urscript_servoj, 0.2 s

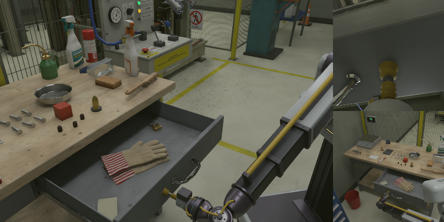R joints -29 66 117 103 -97 -76 116, 743 172 793, 70 -71 1, 71 70 0, 0. Torso joints 580. Camera 853 811 1448, -16 -86 -49, -98 18 0
servoj([-0.5058, 1.1443, 0.117, 0.103, -1.6988, -1.3296, 2.0171])
rq_move(255)
set_torso([0.580])

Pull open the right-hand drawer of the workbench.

servoj([-0.5070, 1.1438, 0.117, 0.103, -1.6985, -1.3308, 2.0174])
rq_move(0)
